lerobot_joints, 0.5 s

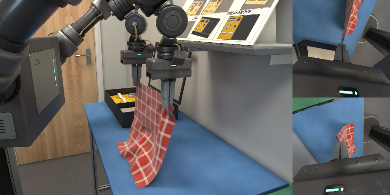R joints 133 18 -116 105 -69 36 69, 491 -149 247, -1 0 -100, -96 -27 0, 2. L joints 134 15 -108 116 -65 36 -62, 422 98 247, -1 0 -100, -96 -27 1, 2. Torso joints 644. Base. Camera 373 -690 434, 10 95 -30, 99 -11 1
{"right_j1.pos": 132.6, "right_j2.pos": 18.3, "right_j3.pos": -115.9, "right_j4.pos": 105.0, "right_j5.pos": -68.7, "right_j6.pos": 36.3, "right_j7.pos": 68.7, "right_grip.pos": 2, "left_j1.pos": 133.7, "left_j2.pos": 15.2, "left_j3.pos": -107.7, "left_j4.pos": 116.3, "left_j5.pos": -65.4, "left_j6.pos": 35.8, "left_j7.pos": -62.3, "left_grip.pos": 2, "t1.pos": 643.5, "forward.pos": 0.0, "left.pos": 0.0, "turn_left.pos": 0.0}

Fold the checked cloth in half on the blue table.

{"right_j1.pos": 125.5, "right_j2.pos": 16.4, "right_j3.pos": -118.3, "right_j4.pos": 98.1, "right_j5.pos": -63.9, "right_j6.pos": 25.8, "right_j7.pos": 65.9, "right_grip.pos": 0, "left_j1.pos": 128.7, "left_j2.pos": 13.0, "left_j3.pos": -114.6, "left_j4.pos": 111.3, "left_j5.pos": -66.3, "left_j6.pos": 24.4, "left_j7.pos": -69.0, "left_grip.pos": 0, "t1.pos": 644.0, "forward.pos": 0.0, "left.pos": 0.0, "turn_left.pos": 0.0}
